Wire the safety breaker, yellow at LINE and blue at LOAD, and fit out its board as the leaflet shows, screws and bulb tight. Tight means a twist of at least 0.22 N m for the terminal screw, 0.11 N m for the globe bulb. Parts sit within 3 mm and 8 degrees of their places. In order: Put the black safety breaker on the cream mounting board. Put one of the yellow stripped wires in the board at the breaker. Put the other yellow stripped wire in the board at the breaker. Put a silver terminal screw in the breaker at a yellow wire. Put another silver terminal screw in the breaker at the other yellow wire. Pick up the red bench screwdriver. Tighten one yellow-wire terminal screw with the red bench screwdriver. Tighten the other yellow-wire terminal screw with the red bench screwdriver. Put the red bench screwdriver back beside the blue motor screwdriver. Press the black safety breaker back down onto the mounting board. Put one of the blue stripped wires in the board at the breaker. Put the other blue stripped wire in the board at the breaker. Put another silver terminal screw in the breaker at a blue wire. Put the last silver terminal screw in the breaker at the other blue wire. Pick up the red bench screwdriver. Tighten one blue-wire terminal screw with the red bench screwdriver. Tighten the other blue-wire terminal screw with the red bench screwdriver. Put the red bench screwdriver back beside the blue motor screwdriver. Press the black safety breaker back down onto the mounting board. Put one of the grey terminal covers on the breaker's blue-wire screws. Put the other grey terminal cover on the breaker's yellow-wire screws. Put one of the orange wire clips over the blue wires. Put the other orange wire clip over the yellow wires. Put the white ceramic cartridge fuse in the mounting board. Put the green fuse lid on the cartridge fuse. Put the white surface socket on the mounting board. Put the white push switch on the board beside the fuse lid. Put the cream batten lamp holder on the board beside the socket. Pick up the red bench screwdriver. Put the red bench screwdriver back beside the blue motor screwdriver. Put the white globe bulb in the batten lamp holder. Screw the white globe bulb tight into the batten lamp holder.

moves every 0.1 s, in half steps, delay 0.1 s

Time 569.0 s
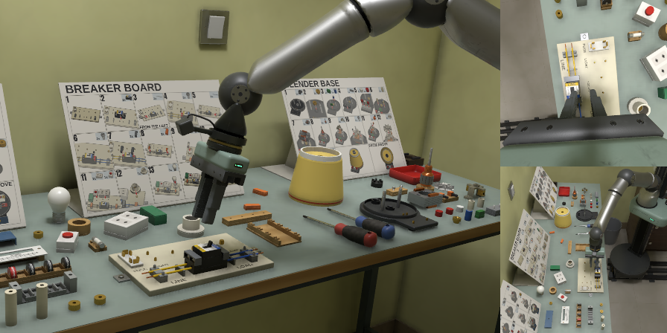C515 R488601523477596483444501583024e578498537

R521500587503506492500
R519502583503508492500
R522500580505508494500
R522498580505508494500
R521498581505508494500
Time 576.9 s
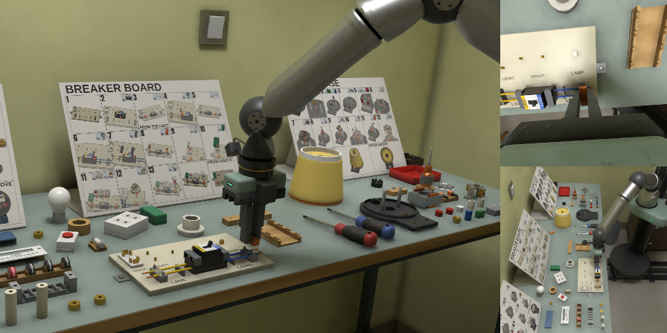C515 R510613531498600503580500560013e577496518

R500510500
R500504500
hold
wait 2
R500502500
R500506500
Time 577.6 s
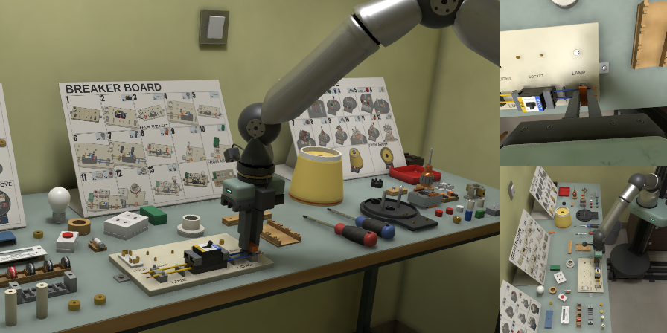C515 R509616530498600503580500560013e576497518

R500506500
R500504500
R502502501
R503504500
R501504498
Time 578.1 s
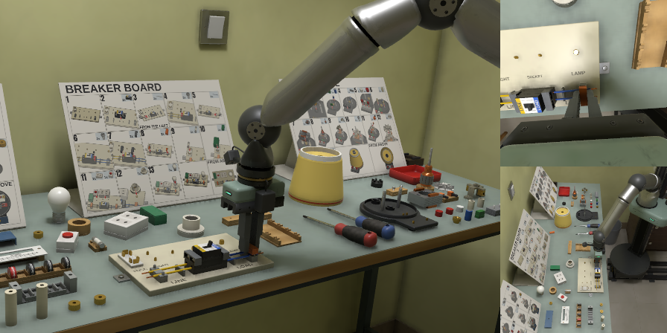C515 R509617530498600503580500560013e576498518

R500504500
R500504500
hold
R502504501
hold
R502506501
hold
R500500500
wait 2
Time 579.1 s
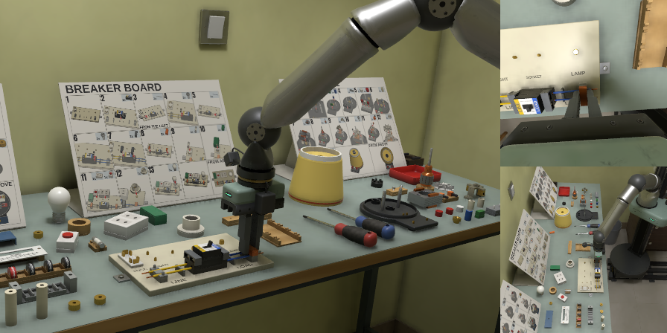C515 R509618530498600503580500560013e575498518

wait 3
R502500501500500500515
R502500501500502500509
hold
R498498499500500500500
R500496500
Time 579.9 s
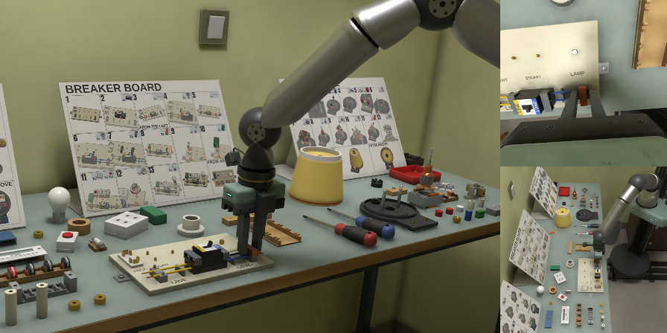C515 R510618530498600503581500559022e575498518

R500484500
R499468502
R499452512500500500505
R503448520
R502466514
